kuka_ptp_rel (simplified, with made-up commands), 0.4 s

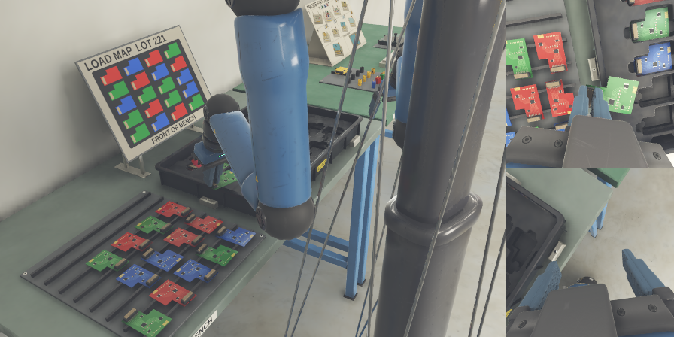R joints 51 -11 121 10 -86 -23, 341 -474 114, 39 -20 -90, -45 -89 0, 94. L joints -15 -16 125 -5 -89 13, 395 148 104, 34 -1 -94, -3 -100 0, 10. Torso joints 799. Base. Camera -479 665 729, 69 -51 -51, -62 -79 -4

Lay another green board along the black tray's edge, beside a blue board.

R: PTP_REL {A1 0.06, A2 -0.05, A3 0.07, A4 0.04, A5 -0.01, A6 -0.05}
L: PTP_REL {A1 -19.96, A2 7.07, A3 -8.18, A4 -10.64, A5 -3.95, A6 32.77}
L: GRIP(0.0)
